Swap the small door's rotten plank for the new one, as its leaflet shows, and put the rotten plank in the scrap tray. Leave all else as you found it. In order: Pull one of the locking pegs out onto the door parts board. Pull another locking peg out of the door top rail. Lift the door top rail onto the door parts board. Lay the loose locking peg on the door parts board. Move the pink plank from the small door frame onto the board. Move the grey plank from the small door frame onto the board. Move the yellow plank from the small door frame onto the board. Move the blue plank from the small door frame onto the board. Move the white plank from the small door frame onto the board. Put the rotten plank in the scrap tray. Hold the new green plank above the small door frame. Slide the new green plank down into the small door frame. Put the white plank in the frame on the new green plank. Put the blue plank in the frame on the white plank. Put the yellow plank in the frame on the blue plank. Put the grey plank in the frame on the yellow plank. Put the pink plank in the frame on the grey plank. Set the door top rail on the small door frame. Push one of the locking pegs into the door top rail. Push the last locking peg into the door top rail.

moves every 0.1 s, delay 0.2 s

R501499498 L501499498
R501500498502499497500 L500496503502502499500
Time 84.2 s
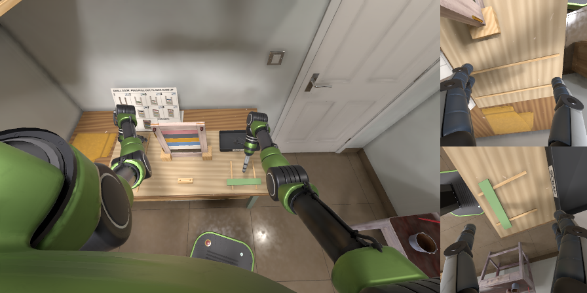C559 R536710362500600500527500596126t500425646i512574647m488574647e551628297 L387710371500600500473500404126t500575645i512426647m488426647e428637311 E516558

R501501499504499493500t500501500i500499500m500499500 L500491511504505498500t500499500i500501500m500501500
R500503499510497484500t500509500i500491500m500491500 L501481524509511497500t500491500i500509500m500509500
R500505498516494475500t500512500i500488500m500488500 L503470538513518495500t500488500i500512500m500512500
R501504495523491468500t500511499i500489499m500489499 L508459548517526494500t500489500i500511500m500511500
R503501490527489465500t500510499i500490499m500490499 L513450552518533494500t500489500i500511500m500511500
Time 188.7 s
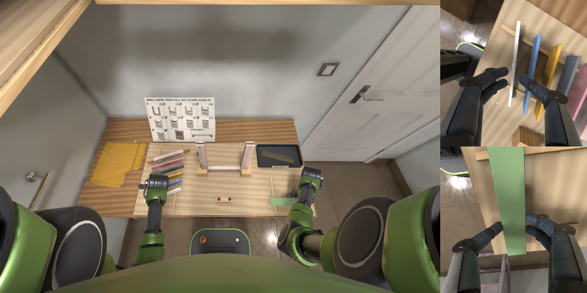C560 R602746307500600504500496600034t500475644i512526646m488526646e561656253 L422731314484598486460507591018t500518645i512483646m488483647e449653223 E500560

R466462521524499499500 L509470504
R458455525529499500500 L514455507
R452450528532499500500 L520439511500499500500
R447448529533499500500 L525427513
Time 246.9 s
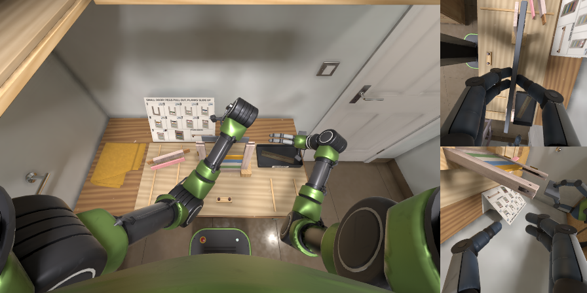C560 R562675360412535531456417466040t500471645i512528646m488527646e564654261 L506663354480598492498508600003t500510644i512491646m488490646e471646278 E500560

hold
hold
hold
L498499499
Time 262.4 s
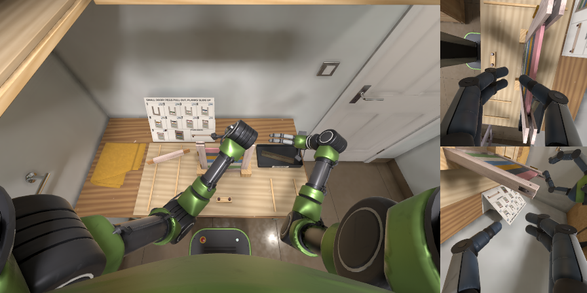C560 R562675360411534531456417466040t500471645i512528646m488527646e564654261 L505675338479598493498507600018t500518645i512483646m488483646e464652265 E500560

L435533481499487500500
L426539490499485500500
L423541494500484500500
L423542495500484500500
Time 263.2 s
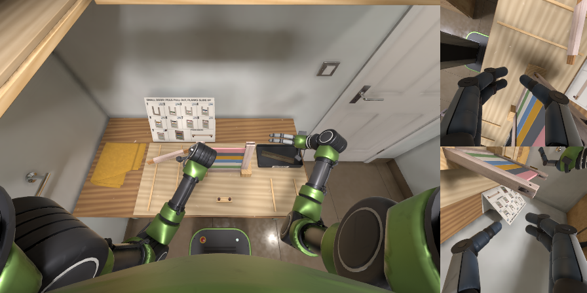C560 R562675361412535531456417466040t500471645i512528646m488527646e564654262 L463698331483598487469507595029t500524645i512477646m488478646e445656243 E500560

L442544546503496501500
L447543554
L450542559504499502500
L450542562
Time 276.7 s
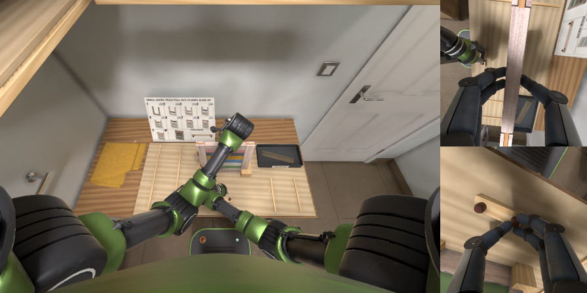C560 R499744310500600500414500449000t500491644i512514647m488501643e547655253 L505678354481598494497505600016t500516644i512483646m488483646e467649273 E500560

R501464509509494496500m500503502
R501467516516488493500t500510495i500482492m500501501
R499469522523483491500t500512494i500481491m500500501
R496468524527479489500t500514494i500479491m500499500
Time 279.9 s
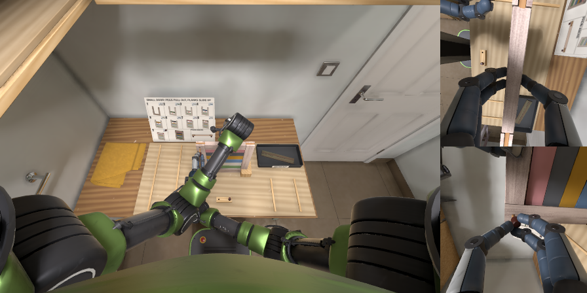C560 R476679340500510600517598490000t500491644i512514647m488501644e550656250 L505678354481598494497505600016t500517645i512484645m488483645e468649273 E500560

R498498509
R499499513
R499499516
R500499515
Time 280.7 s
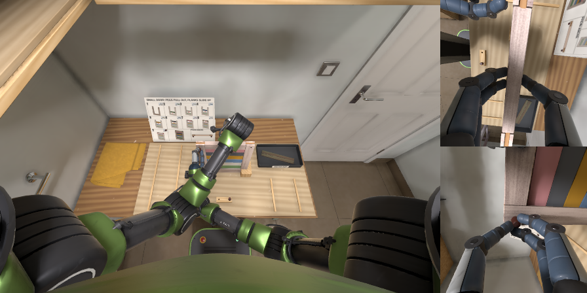C560 R475679346498516599517597485000t500491644i512514646m488501644e550656250 L505678355481598495497505600016t500517645i512484645m488484645e468649273 E500560

Ri500478490
Ri500479490
Rt500510496i500484493m500503502
R499499501t500503499i500494498m500501501
R499499500t500499500i500501500m500501500
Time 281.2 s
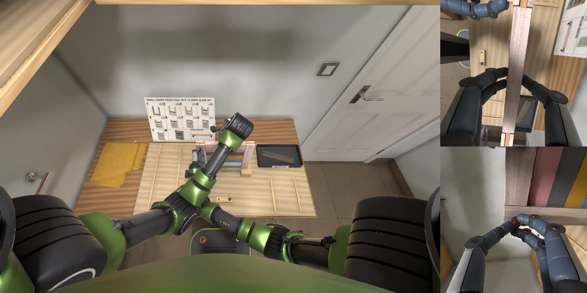C560 R475679346498516599517597485000t500492644i512514646m488501644e550656250 L505678355481598495497505600016t500517645i512484645m488484645e468649274 E500560

Rt500498500i500502500m500502500
R500499499t500497500i500502500m500504501
R501501495t500496500i500503500m500506501 Lt500481492m500515494
R502502490t500494501i500504500m500516503
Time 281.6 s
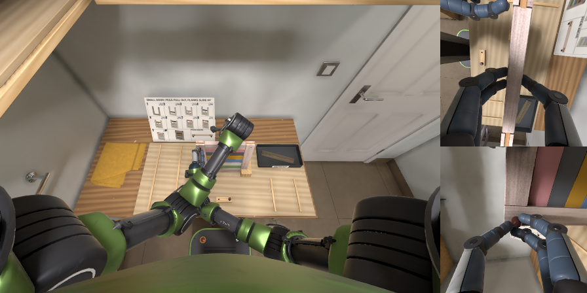C560 R475678346498516599517597485003t500489644i512518647m488501643e550656250 L505678355481598495497505600016t500517645i512484645m488484645e468649273 E500560

R503504486t500494501m500519503
R503504485501500500500t500502502i500495500m500505504
R502503488504500500500t500503501m500499502
R501502492508501500500t500504500m500496500
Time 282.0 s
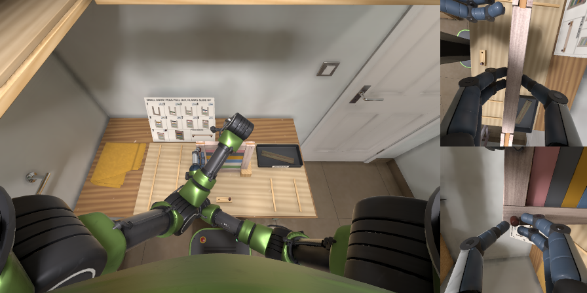C560 R476679343498516599517597485017t500484645i512520647m488516646e552656249 L505678354481598495497505600016t500517645i512484645m488483645e467649273 E500560

R500502496512501500500t500506500i500494500m500493500
R500501498513501500500i500494500m500494500
R499501498510500500500t500505500i500494500m500494500
R499500499506500500500t500504499i500494499m500495499
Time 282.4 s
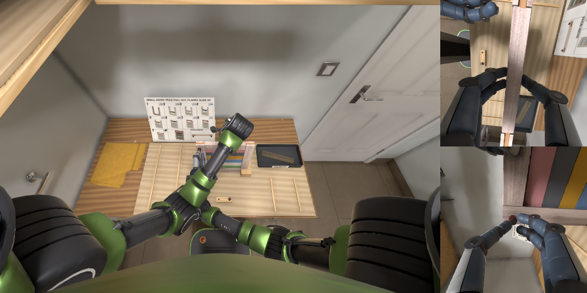C560 R477680341499506600517598494003t500491646i512513647m488509647e549656250 L505678354481598495497505600016t500517645i512484645m488483645e467649273 E500560

R500500503t500503500i500494500
R501500508t500503499i500498499m500497499
R500500513t500509496i500494497m500493497
R500500517i500494497m500492497
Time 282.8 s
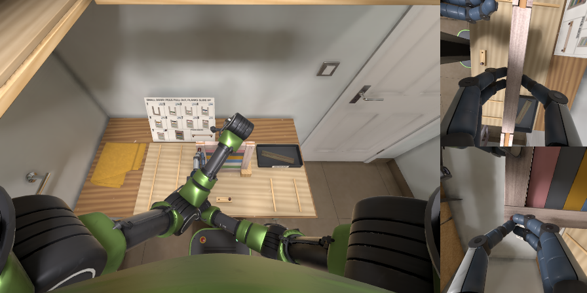C560 R477680342499501600517599499000t500494646i512506647m488505647e547655252 L505678354481598495497505600016t500517645i512484645m488484645e467649273 E500560

R500499519t500506498i500498499m500495498
R500499518 Lt500480492i500516493
R500499514 Lm500512495
R501500512
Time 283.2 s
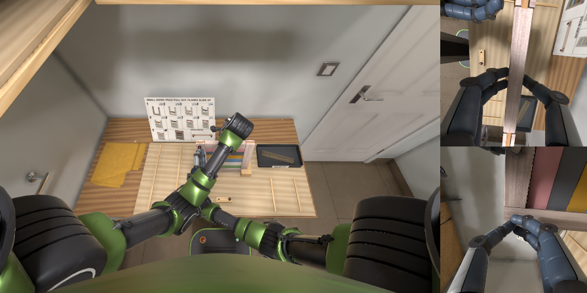C560 R477680345498500600517599500000t500495645i512504645m488506646e546655253 L505678355481598496497504600016t500519645i512486645m488486645e468649274 E500560

R501500506 Lt500477491i500513494
R501500499
R501501492499502501500
R502502486497502502500t500505498
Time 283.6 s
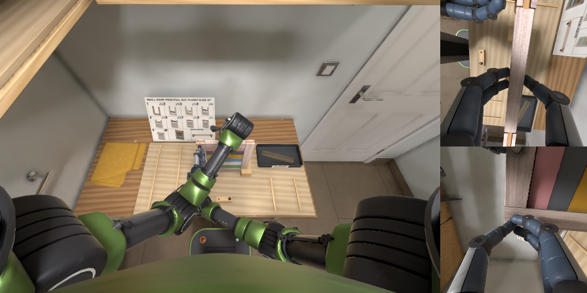C560 R477680345498501600517599500000t500495645i512505645m488506646e546655253 L506678355481598495497504600016t500520645i512487645m488486644e468649274 E500560

R508506484493504507500t500501498i500502500m500499499
R515511485487506512500t500493500i500509501m500507500
R520517487481508517500t500486500i500512501m500513500
R522523487477509521500t500487501i500511501m500512501
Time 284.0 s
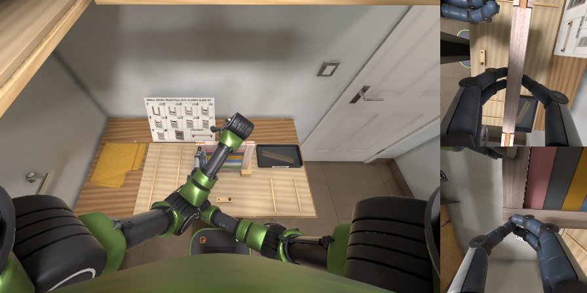C560 R479682341502509600509599491000t500491645i512509646m488508646e548655251 L505678354481598495497505600016t500517645i512484645m488484645e468649273 E500560

R521529485474510523500
R518533482472510523500
R516537480470510522500i500501500
R515539478469511521500m500501500
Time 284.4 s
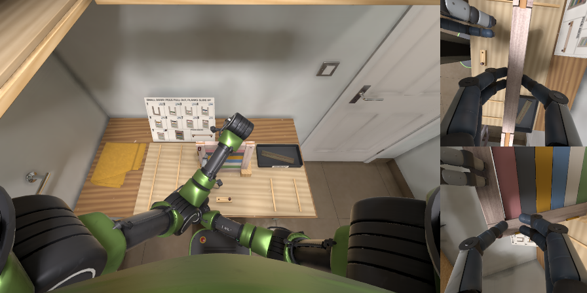C560 R485690338506533594488594468019t500481645i512518647m488517647e553656248 L505678354481598494497505600016t500517645i512484645m488484645e468649274 E500560

R517540477469513520500
R519541477468515519500
R525543477468517517500
R529546478467519515500
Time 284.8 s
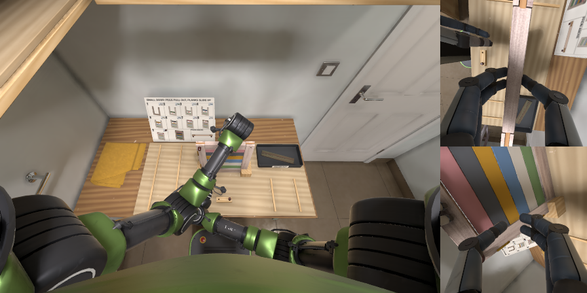C560 R491703331507562578464574444020t500481646i512518647m488518647e557656247 L505678354481598494497505600016t500517645i512484645m488484645e468649274 E500560

R535547478468521513500
R538547478468523512500
R537544476469524511500
R533541473469524511500
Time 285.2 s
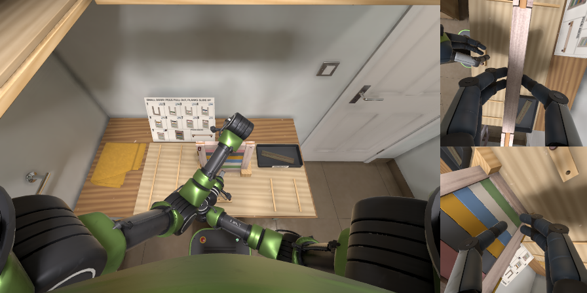C560 R501718324509586551441546433020t500481646i512518647m488518647e559656246 L505678354481598494497505600016t500517645i512484645m488484645e467649274 E500560

R528537470469524512500
R523534470471523512500
R516532474475519511500
R509531480481514509500
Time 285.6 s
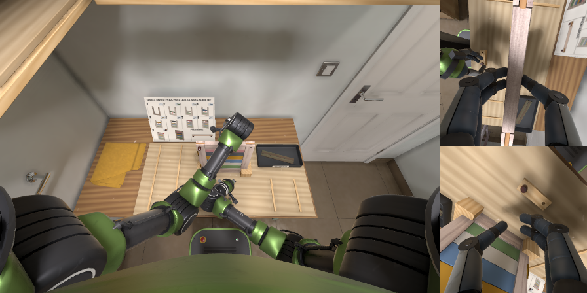C560 R511730315507598518421516440020t500481646i512518647m488518647e560656245 L505678354481598494497505600016t500517645i512484645m488484645e467649274 E500560

R505529487488509506500
R503525493
R502517497
hold
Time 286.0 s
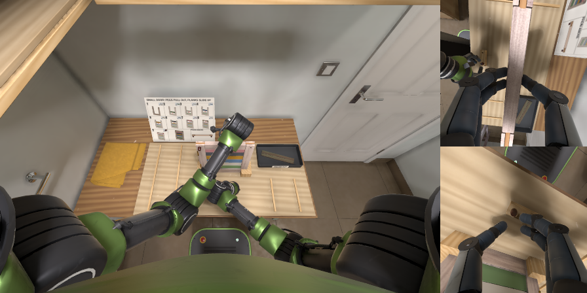C560 R513740310500600501414501449020t500481646i512518647m488518647e558656245 L505678354481598494497505600016t500517645i512484645m488484645e467649274 E500560

hold
hold
hold
hold
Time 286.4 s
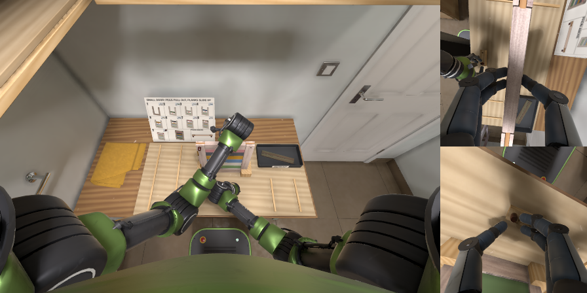C560 R514742310500600500414500450020t500481646i512518647m488518647e558656246 L505678354481598494497505600016t500517645i512484645m488484645e467649274 E500560

hold
hold
R500500500
hold
hold
Lt500479491
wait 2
R499506498
R499512497
R498515497500499500500
R498513498
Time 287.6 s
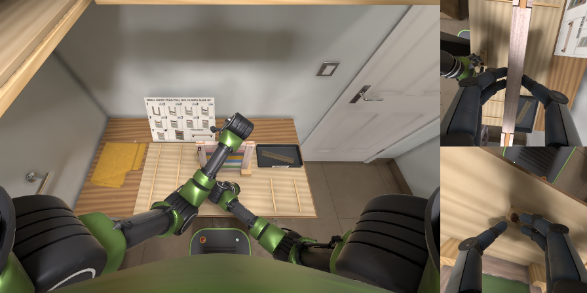C560 R514743309500600500414500450020t500481646i512518647m488518647e557656246 L505678354481598494497505600016t500517645i512484645m488484645e467649274 E500560

R498509499
Rt500504500i500496500m500495500
Rt500505500i500495500m500494500
R500500499t500505500i500495500m500494500
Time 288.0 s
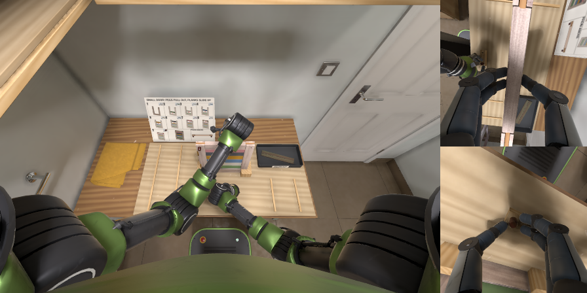C560 R513747309500600500414500449019t500482646i512517647m488517647e556656247 L505678354481598494497505600016t500517645i512484645m488484645e467649274 E500560

R500500499t500505500i500495500m500494500
Rt500505500i500495500m500494500
Rt500500499i500495500m500494500
Rt500502499i500499499m500496499
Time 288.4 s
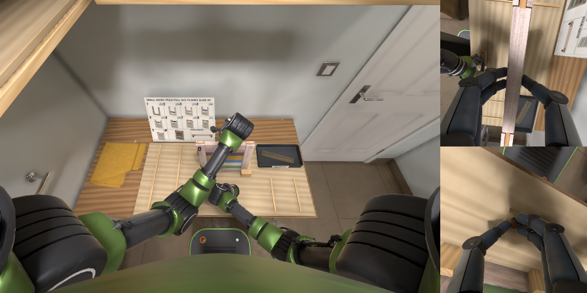C560 R514747309500600500414500449008t500487646i512512647m488510647e556656247 L505678354481598494497505600016t500517645i512484645m488484645e467649274 E500560

Rt500509496i500494497m500495497
R499499499t500517493i500490495m500491495
R499493499t500521490i500485493m500487493
R499486500t500519491
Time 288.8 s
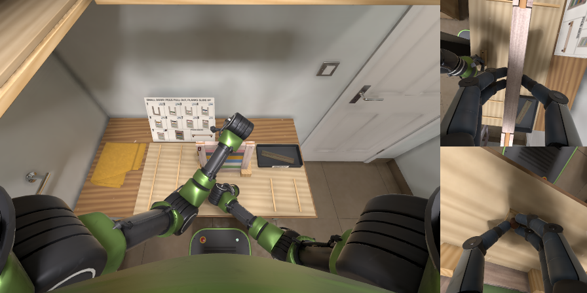C560 R514747309500600500414500449004t500488645i512511646m488508646e556656247 L505678354481598494497505600016t500517645i512484645m488484645e467649274 E500560

R499475500m500486494
R500467500501501500500
R504463504506502500500
R508463509511505499500
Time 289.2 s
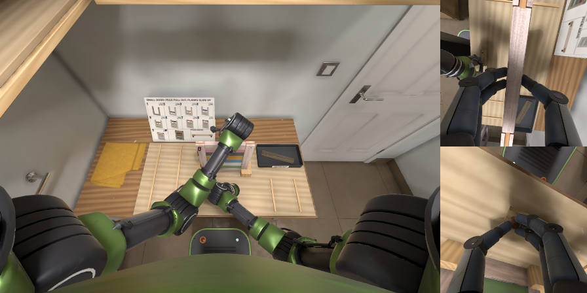C560 R514740309500600501414500449003t500489645i512511646m488507646e558656245 L505678354481598494497505600016t500517645i512484645m488484645e468649274 E500560

R514463514520508499500
R517462519528510500500
R519459521534511501500
R519455522538511503500
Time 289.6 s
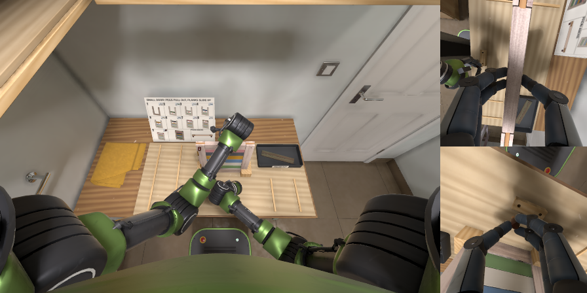C560 R517730313501599517411508456003t500489645i512511646m488507646e563655241 L505678354481598494497505600016t500517645i512484645m488484645e467649274 E500560

R517451521539511505500
R517449521540510506500
R518448521540509508500 Lt500478490i500515495
R519449522540508509500
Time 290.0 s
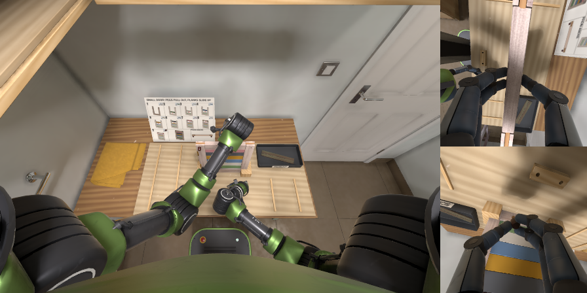C560 R522716321500585553406518472003t500490645i512511646m488507646e572654235 L505678354481598494497505600016t500517645i512484645m488484645e467649274 E500560

R519451522540507510500
R519453521539506511500
R520456517538505511500
R520457514537503512500
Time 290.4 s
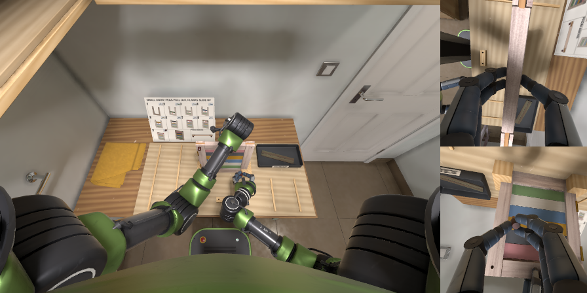C560 R529698330498552585402515489002t500490644i512511646m488507646e579652230 L505678354481598494497505600016t500516644i512484645m488483645e467649274 E500560

R519459511536500512500
R516462510534498512500
R512468510528497511500
R507475512522497509500
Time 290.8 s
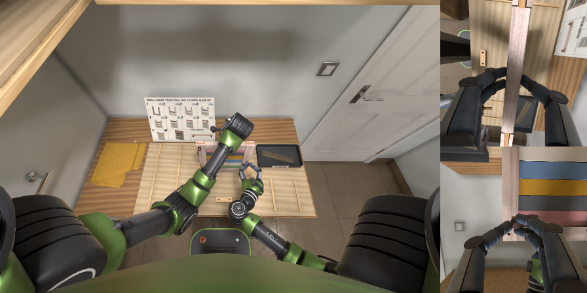C560 R534686334495521598400506493002t500490644i512511646m488507646e582650225 L505678354481598494497505600016t500516644i512483645m488483645e467649274 E500560

R504484514514498506500
R501491515
R500496512
hold
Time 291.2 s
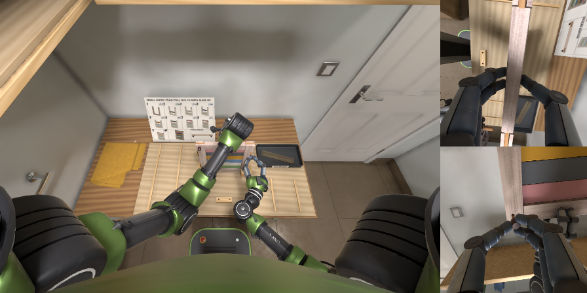C560 R536680339491501600400499491002t500490644i512511646m488507646e580650223 L505678354481598494497505600016t500516644i512483645m488483645e467649274 E500560

hold
hold
hold
hold
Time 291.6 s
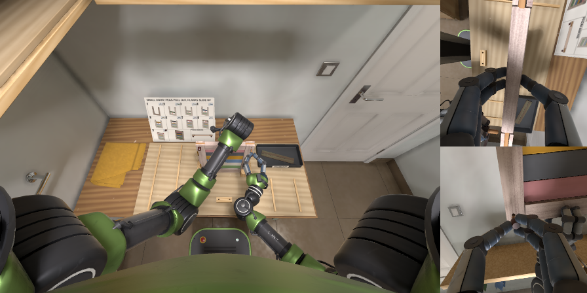C560 R536679340491501600400499491002t500490644i512511646m488507646e578650223 L505678354481598494497505600016t500516644i512483645m488483645e467649274 E500560

hold
R498499499
hold
R498499498
hold
hold
R499500499
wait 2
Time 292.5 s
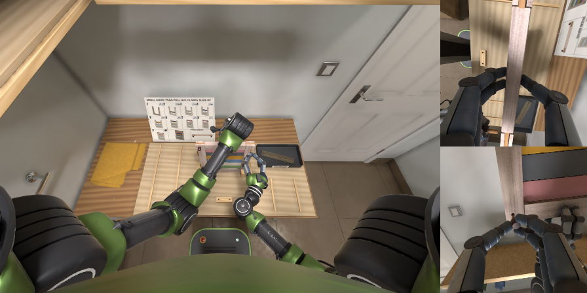C560 R536679340491501600400499491002t500490644i512511646m488507646e579650223 L505678354481598494497505600016t500516644i512483645m488483645e467649274 E500560

R499500501500499500500
R499501503
R499501506
R499501508501499500500
R499500511
R499500514
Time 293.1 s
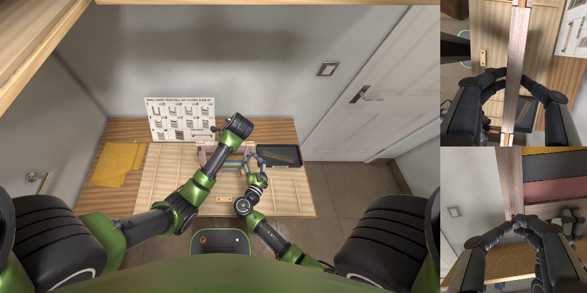C560 R536680341490501600400499490002t500490644i512511646m488507646e577651223 L505678354481598494497505600016t500516644i512483645m488483645e467649274 E500560

R499499514
R499500513
R499500510
hold
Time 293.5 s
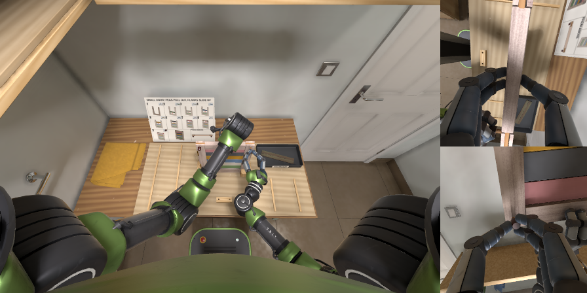C560 R536680345490500599401499490002t500490644i512511646m488507646e574651224 L505678355481598494497505600016t500517644i512484645m488483645e467649274 E500560

hold
hold
hold
R499500501t500508497i500492497m500493497
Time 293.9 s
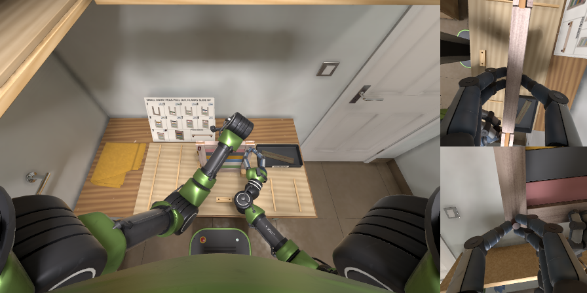C560 R536680347490500599401499490002t500490644i512511646m488507646e573652225 L505678355481598495497505600016t500517644i512484645m488483645e467649274 E500560

Rt500501500i500499500m500499500
R499500500t500499500i500501500m500501500
Rt500498500i500503500m500503500
R498500495t500497500i500504500m500504500
R497500490t500495500i500506500m500510500
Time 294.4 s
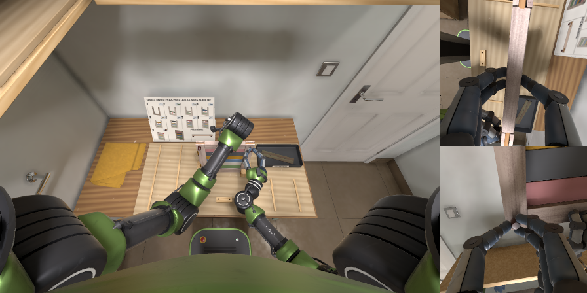C560 R536680347490500599401499490007t500487645i512514646m488509646e574652225 L505678355481598494497505600016t500516644i512484645m488483645e467649274 E500560

R497500484t500494500i500505500m500510500 Li500517493m500514495
R497500482t500503500i500496500m500498500
R497499486500503500500t500503500i500496500m500497500
R497499492500505500500t500504500i500495500m500496500
